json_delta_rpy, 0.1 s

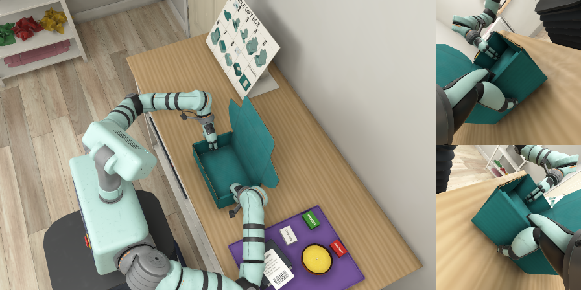R 460 -38 869, 0 0 -100, 2 100 0, 5, tips 13 24 104, 18 41 105, 4 41 106. L 464 204 881, 1 -6 -100, -4 100 -6, 5, tips 13 -29 104, 18 -46 105, 3 -47 106. Base. Camera 141 -560 2202, 23 49 -84, 91 -41 1

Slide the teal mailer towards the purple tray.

{"right": {"position": {"x": 0.8, "y": -0.6, "z": -0.4}, "grip": 0.00}, "left": {"position": {"x": 0.8, "y": -0.6, "z": -0.3}, "grip": 0.00}}
